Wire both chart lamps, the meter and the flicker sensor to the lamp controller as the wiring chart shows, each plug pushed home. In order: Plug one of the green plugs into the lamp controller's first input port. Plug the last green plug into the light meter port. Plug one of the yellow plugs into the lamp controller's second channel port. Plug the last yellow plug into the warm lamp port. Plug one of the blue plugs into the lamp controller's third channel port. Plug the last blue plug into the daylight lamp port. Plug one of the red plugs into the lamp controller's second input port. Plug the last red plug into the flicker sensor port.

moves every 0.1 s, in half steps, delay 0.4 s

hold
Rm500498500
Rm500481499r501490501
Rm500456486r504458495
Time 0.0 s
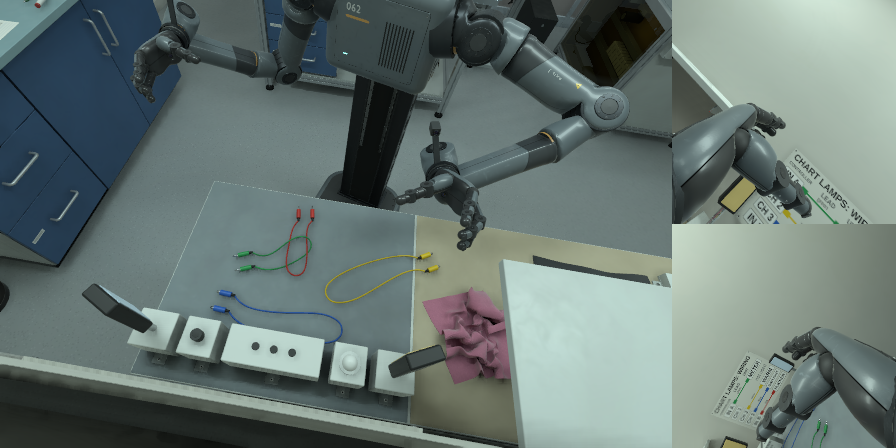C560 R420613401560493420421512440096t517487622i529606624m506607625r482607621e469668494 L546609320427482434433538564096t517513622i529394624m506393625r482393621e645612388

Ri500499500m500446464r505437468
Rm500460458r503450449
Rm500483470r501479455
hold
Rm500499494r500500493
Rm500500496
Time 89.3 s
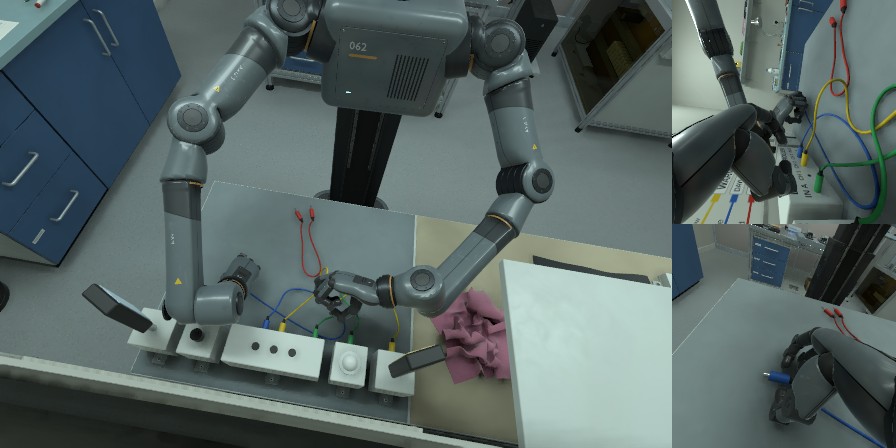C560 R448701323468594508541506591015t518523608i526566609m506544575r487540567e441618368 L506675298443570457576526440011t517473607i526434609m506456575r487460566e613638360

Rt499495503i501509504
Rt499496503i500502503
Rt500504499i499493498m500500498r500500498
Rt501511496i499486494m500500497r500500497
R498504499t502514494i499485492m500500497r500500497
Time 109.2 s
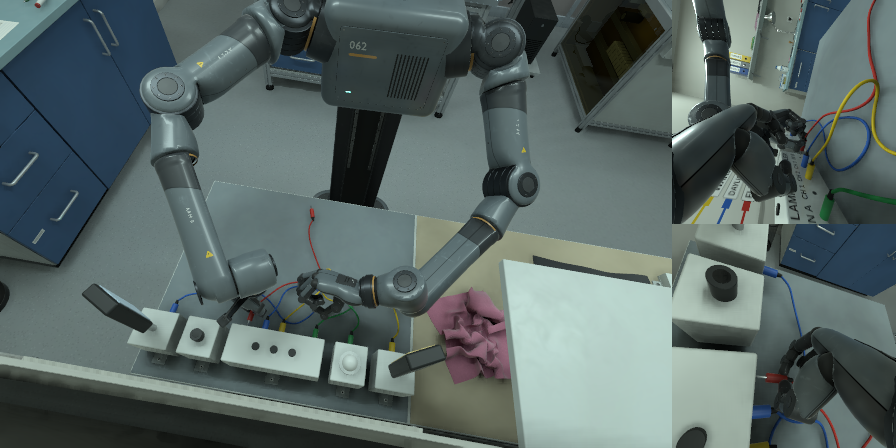C560 R465694302529592472428540556000t517533608i524554610m506545563r486543556e433606371 L496675299441571462576534445011t517473607i526434609m506456575r487460566e606639359

R499498490
R499500488
R498500486
R498498484
R500498484t504513494i499489493
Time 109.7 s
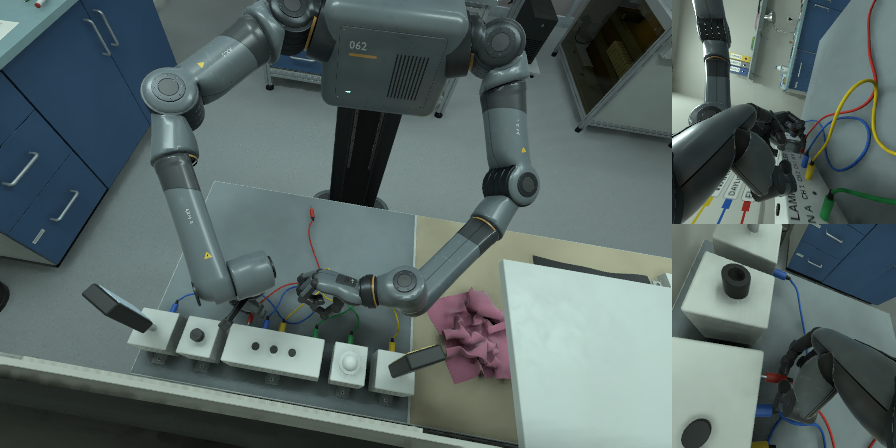C560 R465694300531592475424540551000t517533608i524554610m506545563r486543556e433606371 L496675299441571462576534445011t517473607i526434609m506456575r487460566e606639359

R502500483t504515492i499487491
R500498479498500501500t505516491i499485490
R501498481t506518490i499483488
R502496483t507519489i499481486
Rt507520488i499481485
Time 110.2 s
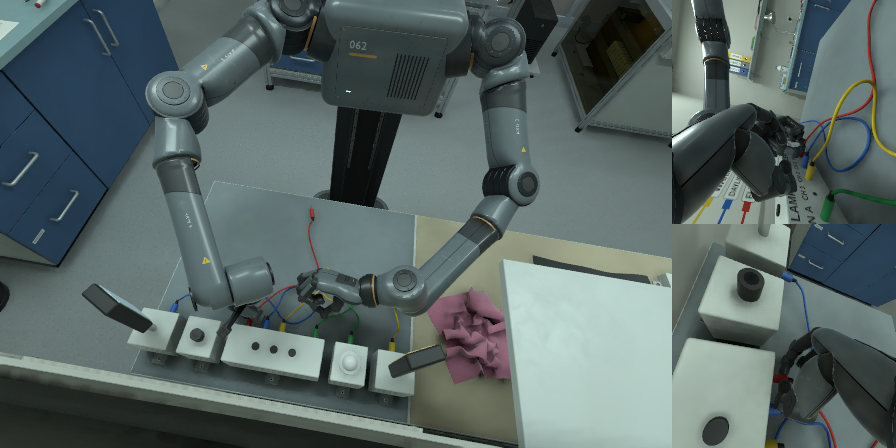C560 R464694298531592475423539551000t517534607i525554610m506545563r486543556e435607369 L496675299441571462576534445011t517473607i526434609m506456575r487460566e606639359

R501496487
R499496488
R499498488
hold
hold
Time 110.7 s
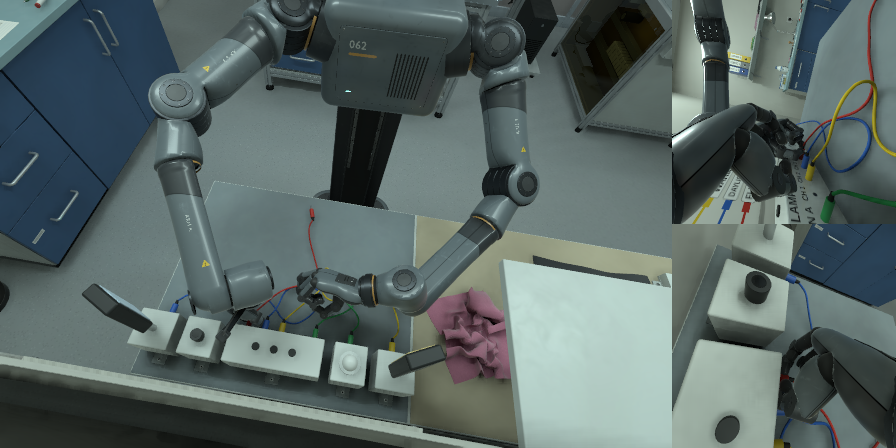C560 R464694296531592475423539551000t516535607i525554610m506545563r486543556e437607369 L496675300441571462576534445011t517473607i526434609m506456575r487460566e606639359

R500498494
R500500500
hold
hold
R500498500 L498500501
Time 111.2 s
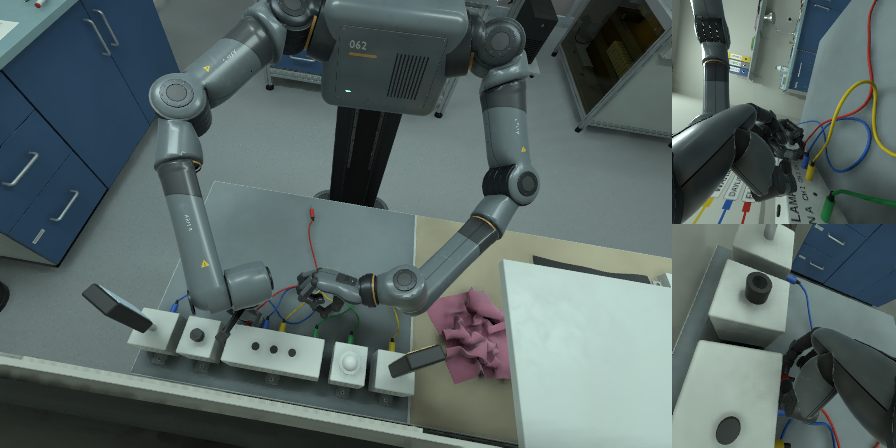C560 R464694296531592475423539551000t515535607i525554609m506545563r486543556e437607369 L496675300441571462576534445011t517473607i526434609m506456575r487460566e606639359

hold
hold
Rt505514492i499486490
Rt502505498i500495497
Rt500499500i500501500
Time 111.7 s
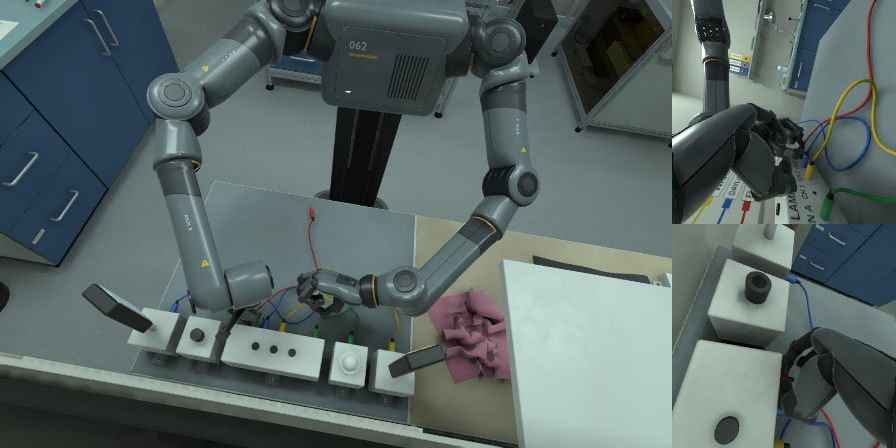C560 R464694296531592475423540550000t516535607i525554609m506545563r486543556e436607369 L496675299441571462576534445011t517473607i526434609m506456575r487460566e606639359

R499500498t500499500i500501500
Rt500498500i500501500
Rt500498500i500502500
Rt501494500i501507499m500500502r500499502
R502500499t501490501i501511499m500500506r500499505 L502500501
Rt501494500i501508499m500498507r500498506
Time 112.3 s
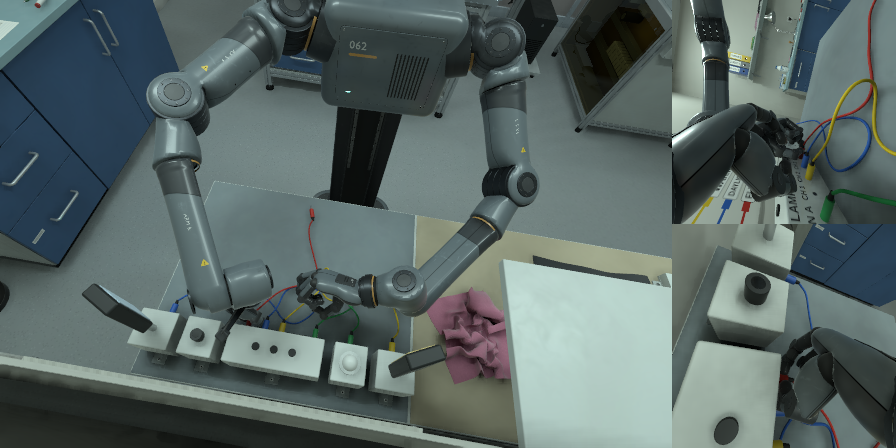C560 R464694296531592475423540551000t516533608i525556610m506545563r486543556e436607369 L496675299441571462576534445011t517473607i526434609m506456575r487460566e606639359

Rt501500500i500503500m500499507r500498506
Rm500500505r500499505
Rm500501504
R499496504r500500502
R495480520r500500501
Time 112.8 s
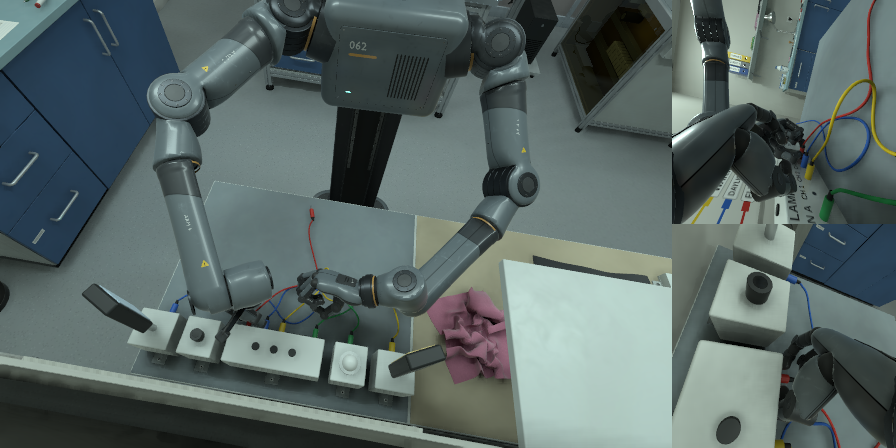C560 R464694296531592475423540551014t516525608i526566609m506544569r487541561e436607369 L496675299441571462576534445011t517473607i526434609m506456575r487460566e606639359

R495464541
R507456571
R522456596501508502500e457458539
R531466591502530506500
R534476571503550510500
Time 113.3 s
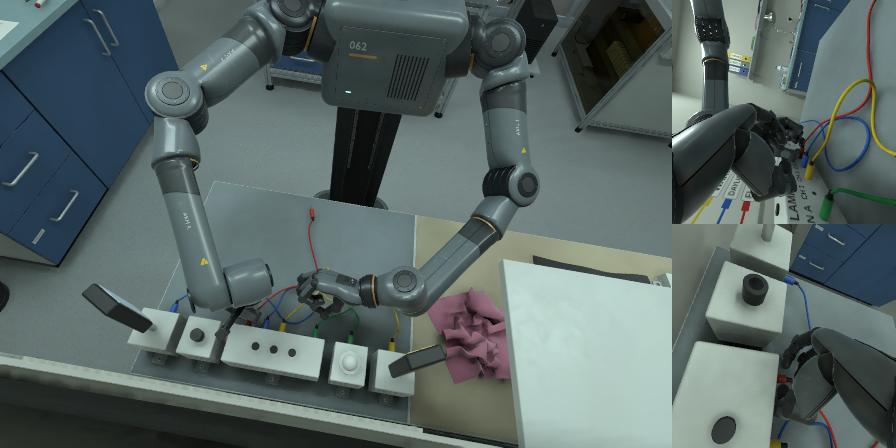C560 R464693297531592475423540551011t517527608i526566609m506544575r487540566e434605370 L496675299441571462576534445011t517473607i526434609m506456575r487460566e606640359

R534486555503562512500
R532490549503566510500
R530492548504566505500
R530494548502566499500
R532496547502566493500
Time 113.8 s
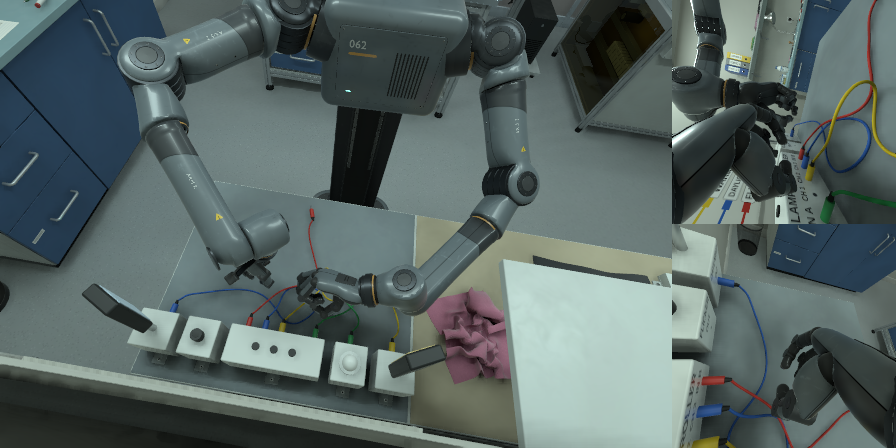C560 R469683318522592469433537565011t517527608i526566609m506544575r487540566e425597378 L496675300441571462576534445011t517473607i526434609m506456575r487460566e606639359

R529498546503564487500
R527500546503562482500
R527502545503562481500
R527504545505564482500
R526506543508562483500
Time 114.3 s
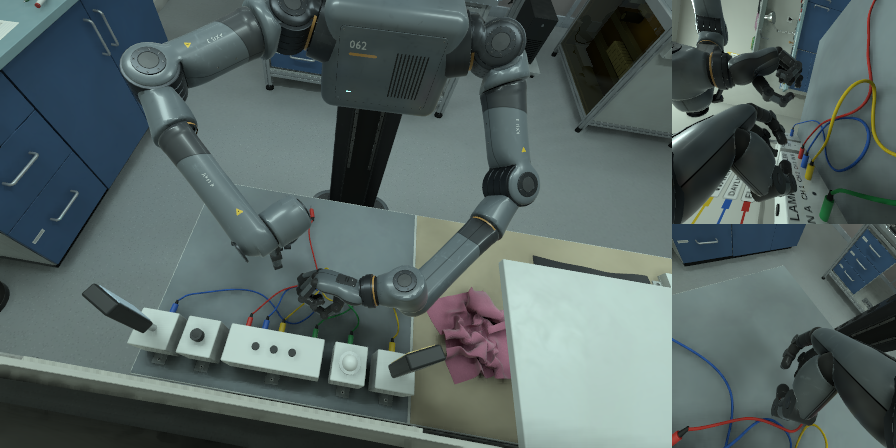C560 R476680330498593464482535592011t517527608i526566609m506544575r487540566e425599378 L496675299441571462576534445011t517473607i526434609m506456575r487460566e606639359

R526508541511562487500e483502528
R525510539514562492500
R524510535519562495500
R524512535522562498500
R524514533525560499500
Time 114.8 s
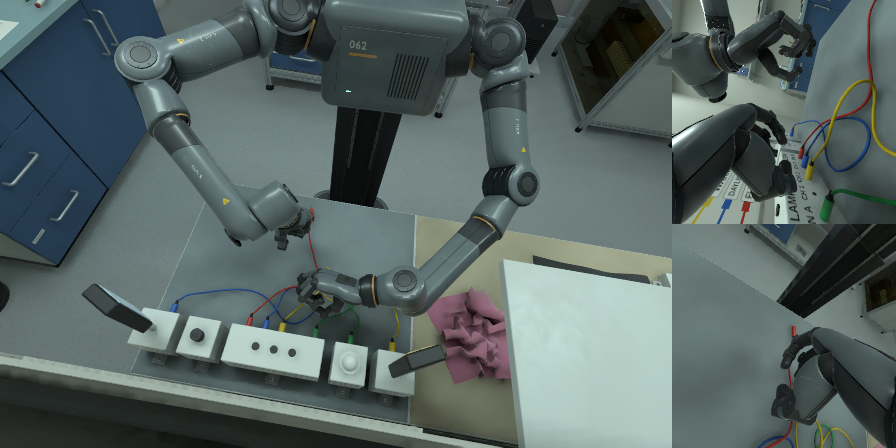C560 R484681343493596471542529586011t517527608i526566609m506544575r487540566e419602387 L496675299441571462576534445011t517473607i526434609m506456575r487460566e606639359

R521516532527560501500
R521516530529558498500
R521518532527558499500
R520520534524558497500
R520520534520556497500
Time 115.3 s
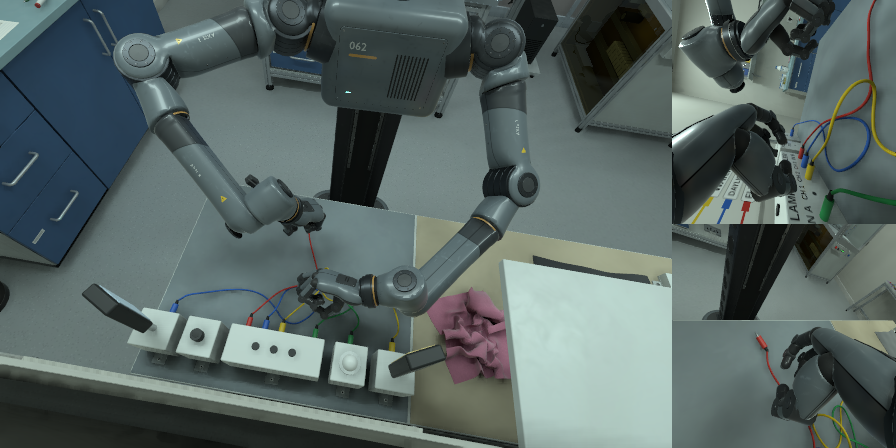C560 R490684353486599496584514552011t517527608i526566609m506544575r487540566e417604391 L496675299441571462576534445011t517473607i526434609m506456575r487460566e606640359

R516518529515548496500
R510512520511534495500
R505506511505518496500
R503502503502506499500
hold
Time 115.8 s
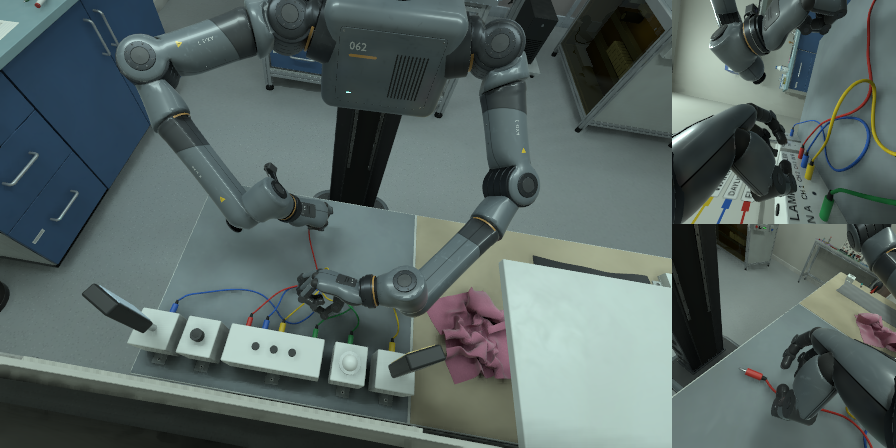C560 R496689363493596526600506503011t517527608i526566609m506544575r487540566e414607397 L496675299441571462576534445011t517473607i526434609m506456575r487460566e606640359

hold
R497516511500504500500
R494532522500506500500
R494536524500506500500
R497534519498506501500
